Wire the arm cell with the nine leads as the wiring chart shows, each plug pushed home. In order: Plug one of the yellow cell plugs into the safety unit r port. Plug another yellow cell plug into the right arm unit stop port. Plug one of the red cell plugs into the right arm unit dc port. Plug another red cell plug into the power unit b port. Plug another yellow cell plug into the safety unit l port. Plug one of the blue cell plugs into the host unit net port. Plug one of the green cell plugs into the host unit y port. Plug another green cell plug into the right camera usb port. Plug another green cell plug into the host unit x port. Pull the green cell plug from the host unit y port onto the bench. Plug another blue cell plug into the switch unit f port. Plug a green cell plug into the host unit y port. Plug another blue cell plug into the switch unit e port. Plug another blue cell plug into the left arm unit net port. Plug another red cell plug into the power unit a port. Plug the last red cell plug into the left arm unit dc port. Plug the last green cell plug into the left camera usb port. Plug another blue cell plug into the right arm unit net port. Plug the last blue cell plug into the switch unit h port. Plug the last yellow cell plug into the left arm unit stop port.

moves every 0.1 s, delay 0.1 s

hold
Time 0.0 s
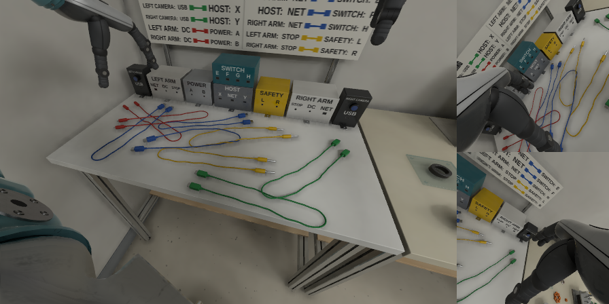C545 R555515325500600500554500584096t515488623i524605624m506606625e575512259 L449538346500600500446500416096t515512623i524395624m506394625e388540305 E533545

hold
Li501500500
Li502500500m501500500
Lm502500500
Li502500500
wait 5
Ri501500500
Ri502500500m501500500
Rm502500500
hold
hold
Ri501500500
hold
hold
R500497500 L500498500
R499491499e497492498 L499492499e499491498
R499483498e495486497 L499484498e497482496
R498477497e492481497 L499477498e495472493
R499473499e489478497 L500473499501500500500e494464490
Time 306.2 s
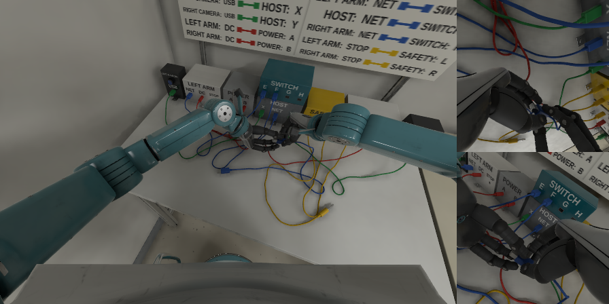C556 R545614338475597502509500600008t515534624i524558625m506558625e617564273 L539615338599513495513401498018t515470624i524438626m507436625e441583292 E500555

Lt500496500i500502500m500505500
Rt502517494i499492497m499491496 Lt499500500m500505500
Lt500499500i499502499m500501500
Lt501489497i498509498m500504498
Lt502481493i498512496m499507496
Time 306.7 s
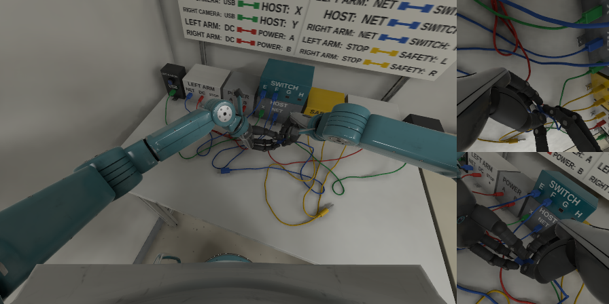C556 R545614338475597502509500600009t515534624i524558625m506558625e617564273 L539615338599514495513401498013t515469625i524440626m507440626e440583292 E500555

Lt502480493i498512496m499508496
Li498513496m499508496
Lt502481493m500508496
Lt502480493m500509496
Li496513495
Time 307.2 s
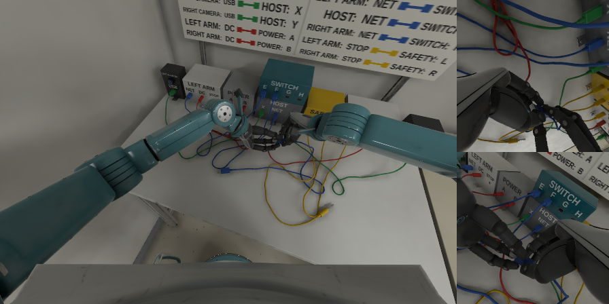C556 R545614338475597502509500600009t516534624i524558625m506558625e617564273 L539615338599514495513401498010t515466624i525442626m506441625e441583292 E500555

Lt502479492
hold
Rt501513496i498494498m500494497 Lt502478492i497514495
Rt500504499i499498499m500498499 L500499500500500501500m499510496
Rt500499500i500501500m500501500 Lt503477491
R502500500501498501500t500499500i501501500m500501500 Li497515494
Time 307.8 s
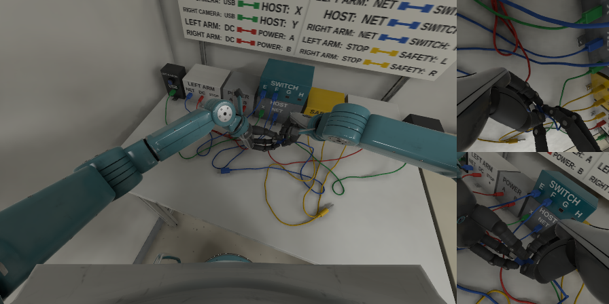C556 R545614338475597502509500600010t515534624i524558625m506558625e617564273 L539615338599514495514401498010t515466624i524441626m506441625e441583292 E500555

R505500499501496501500t500499500i501502500m500502500 L500500500502500500500t503476491m500511495
R504501499t500498500i500502500m500503500 L500500500513502499500
R501502500t500495500i500507500m500506500 L500501501527504499500t503475490i497515494
Rt500489500i499512500m500511501 L499501501542505498500
Rt500489500i500513500m500512501 L499500501551507497500t504474489e478516484
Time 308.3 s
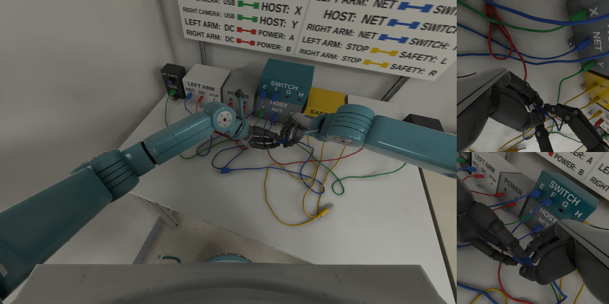C556 R546614338474597502505499600017t515530624i524562625m506562625e619563271 L539615339599515495513403478010t515466624i524442626m507441625e438585291 E500555

Ri500511500 L500499499556508497500
Ri500506500 L501499499557508497500
L501500499554508497500m498512494
Rt500505500i499497500m501496499 L500500500550507498500
R499500500i500495500m501495499 L500501499540505498500
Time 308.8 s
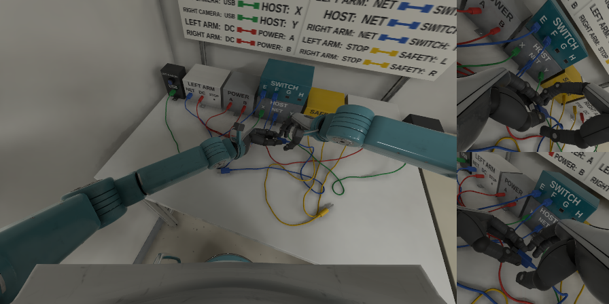C556 R546614338474596502505499600040t515520624i524576625m506574626e619563272 L539614339599514495500466406009t515466624i525442626m507441625e431596279 E500555

R498500500 L499502500530503498500
R498500500i500495500m500498500 L499501501516502499500
Rt500503499i500499500 L500501500
Rt500509498i499497499m499496499
Rt500501500i500499500m500499500 L500501500500499500500
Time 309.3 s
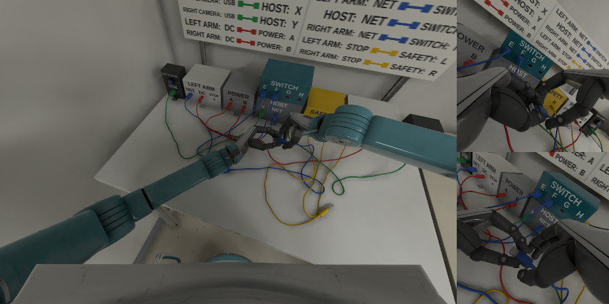C556 R546614338474597502505499600029t515525624i524570625m507569625e618563272 L539614338599514495493511401009t515466624i525442626m505441625e435601273 E500555

Rt500504499i500497499m500498499 L500500501
Rt500495501i500500501m500502501
Rt500498501i500499501m500499501
Rt500499500i500501500m500500501
R499500500501499500500t500508499i500497499m500496499 Lt504475490i496516493
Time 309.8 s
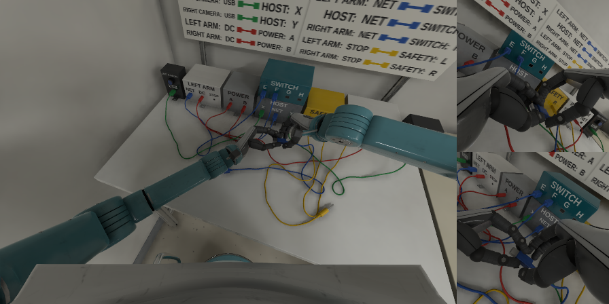C556 R546614338474597502505499600026t515527624i524568626m506567625e618563272 L539615339599514496494512401009t515466624i525442626m505441625e435601272 E500555

Rt500504500i500495500m500496500
Rt500503501i500497501m500495500
Rt500496501i500496501m500496501
Rt500497500i500494500m500495500
Ri500492499m500495500
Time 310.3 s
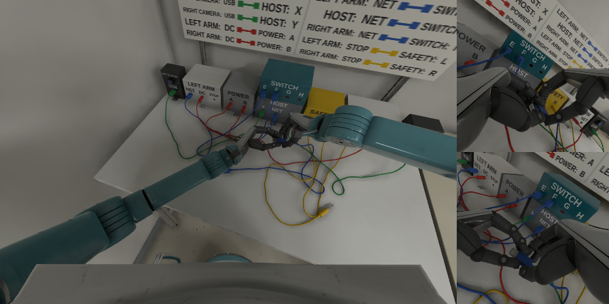C556 R545614338474596503504498600019t515529625i524565626m506561626e618563272 L539615339599515496494511401009t515466624i525442626m505442625e435601272 E500555

Ri500491499m500494500
Ri500492499m500494500
R499501499i500492499m500499499
Ri499491499m500501499 Lm500509496
Ri499491499
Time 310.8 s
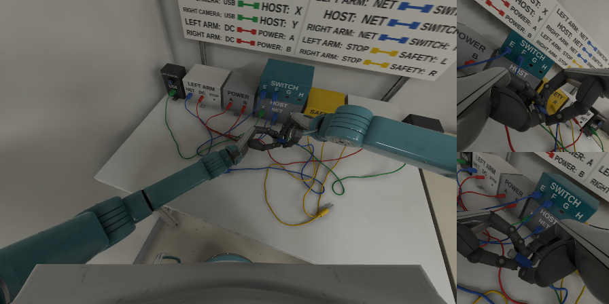C556 R546614339474597503505498600016t515528624i525559627m506556626e618563272 L539615338599515496494511401009t515466624i525443626m505443624e435601272 E500555

Rt500509498i498492497m500494498
Rt501518495i497488495m499489496
Rt502525491i496485493m499487494
hold
Rt503522492i497485494m499488494 Li497512495
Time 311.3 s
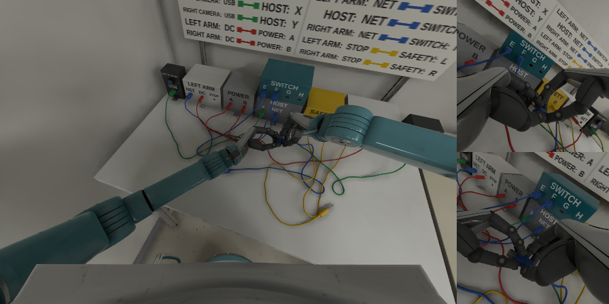C556 R546614339474597503505498600008t515533623i523557626m506554625e618563272 L539615338599515496494511401007t516466624i524445625m505443624e435601272 E500555

hold
Lt502480493i498508497m500507497
Rt502522492i498484494m499487494 Lt500493498i499503499m500503499
Lt500501500i500499500m500499500
Lt500501500i500499500
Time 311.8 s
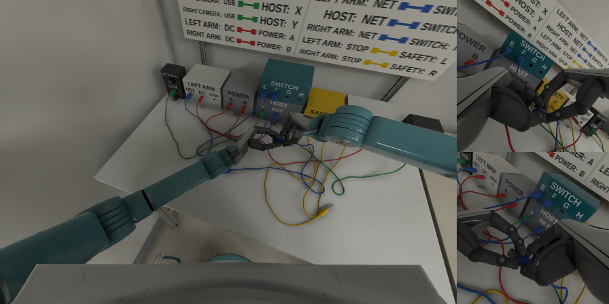C556 R546614338474597503505498600008t515533623i524557626m504553625e618563272 L539615338599515496494512401009t516468625i524445625m505443624e435601272 E500555

Lt500501500i500498500m500497501
Lt500501499i500497500m500496501
Lt500504499i501491500m500491501
Lt500507499i500485500m501485502
Lt499506500i500483501m501483503
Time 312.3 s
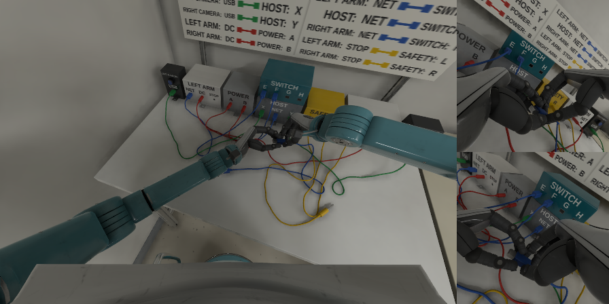C556 R546614339474597503505498600008t515532623i525557626m504553625e618563272 L539615339599515496494512401015t516471624i524442624m505441623e435601272 E500555

Lt499503500i500483501m502484503
L501500500i499486502m501491502
L497499500m500502500
L491498501i500489502m500506500
Rt503521493i496486495m501489494 L480497501i500503501m500506500
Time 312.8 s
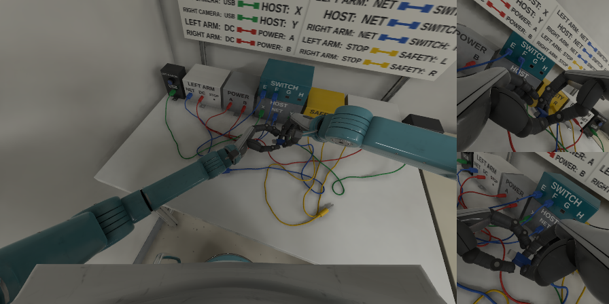C556 R545614338474596503504498600008t515532624i525556626m504553625e618564272 L538614339599514496494512401036t515476624i523423625m506426626e434601272 E500555

Rt502517495i496488496m501491496 L471496501500501500500t500499501i501502500m500502500
L468495497500502502500i501505500m500502500
Rt502518495m500490496 L469493493500504505500t500499500i500506499
Ri498488495 L464490488501507509500t500496499i500504499m500504499
L457487485501510513500t500499500i500502500m500501500
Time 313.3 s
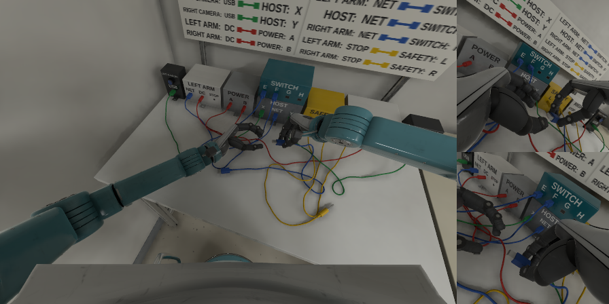C556 R545614338474596503504498600009t515530624i524555626m505552626e618564272 L523612337598520492490511401030t515475625i524429625m506431625e419597273 E500555

L451486482502512517500t500498499m500501499
L449486481503514519500t500502500i500502500m500499500
L449487482504515519500m500499500
L451487483505515519500i500502500
L451487483506515520500e480420504
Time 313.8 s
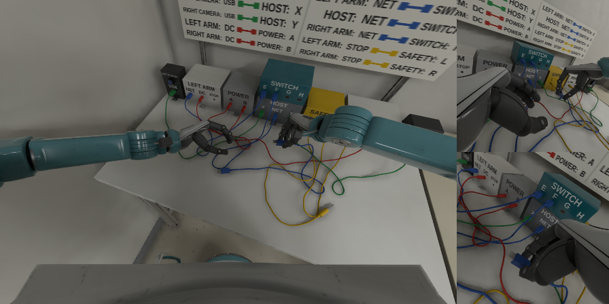C556 R545614338474596503504498600008t514530625i525554626m505551626e618564272 L494605325580553472462510408028t515475624i524431625m506432625e388555284 E500555

L448487482508516522500e483424494
L446489480510518524500e488431488
L450492481511517521500
L457494484510515518500
L460496484510514516500e490475479
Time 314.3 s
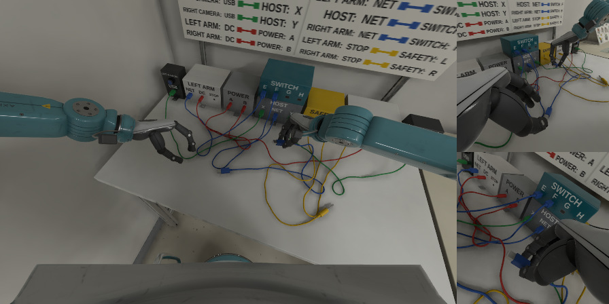C556 R545614338474596503504498600008t514530625i525554626m505551626e618563272 L469601316550580467438507422028t515475624i524432625m506432625e382528279 E500555

L456497483512515516500e480491467
L450499480514516517500e473507456
L446500477516516517500e468522442
L442500475517516516500e470539432
L443500476516515514500
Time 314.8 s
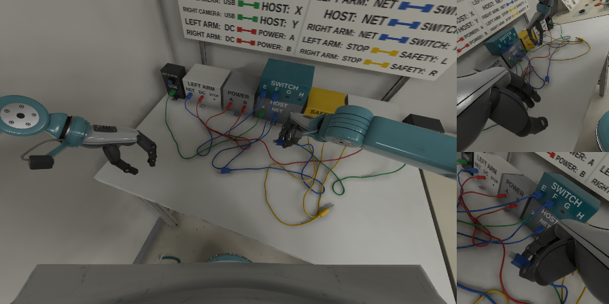C556 R545614338474596503504498600008t514529625i525554626m505551626e618563272 L442600306518596481418504443028t515475624i524432625m506432625e370526258 E500555

L447500479513512512500e489543436
L456500483510509509500e497527451
L465500487507506506500e501513465
L478501492503504504500
L490500497
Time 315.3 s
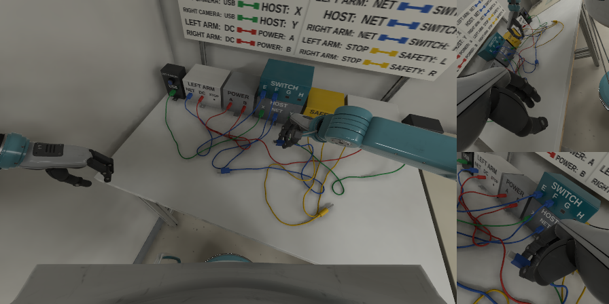C556 R545614338474596503504498600008t514529625i525554626m505551626e618564272 L419600297502600500409502458028t515475624i524432625m506432625e365545227 E500555

hold
hold
R502500499
R509500498500502500500
R518501496499505500500
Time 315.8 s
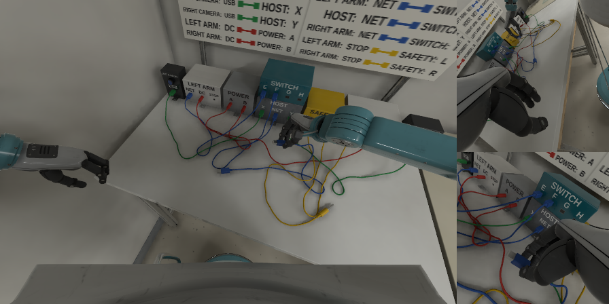C556 R547614338474596503505498600008t514529625i525554626m505551626e619563271 L418600297501600499409500459028t515475624i524432625m506432625e365545226 E500555

R527501493499510499500
R535500492500517498500
R540500490499524497500
R543500489498529497500
R544500489498531497500t503523493i496488496m500490495
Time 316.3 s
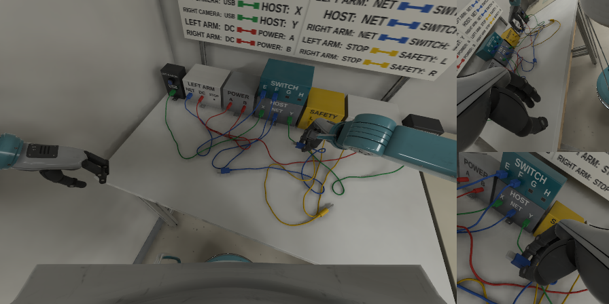C556 R566614333479597510539499592008t514529625i525554626m505551626e625561262 L418600297501600499409500459028t515475624i524432625m506432625e365545226 E500555

R543500489498533497500t503526491i496487495m500489494e504496494
R541500489497533497500t503528490i496485494m499487493e502496499
R539500491497533497500i496484494
R538501491496533498500t503528490
R538501491496534498500t503529490
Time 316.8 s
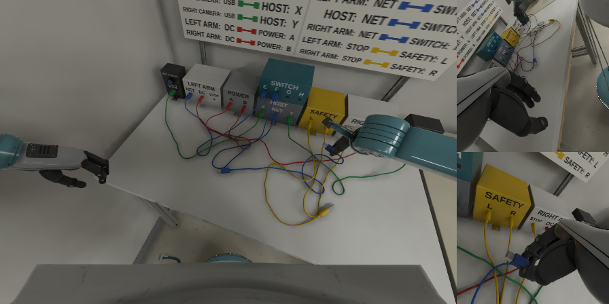C556 R586614328490598514581500559008t515530625i524553626m509551626e627559260 L418600297501600499409500459028t515475624i524432625m506432625e365545226 E500555

R539501491496534498500
R540501491496533499500
R541501491496533499500t503530489i496483493m496486492
R543501491496533499500
R545504494496532500500e500497501
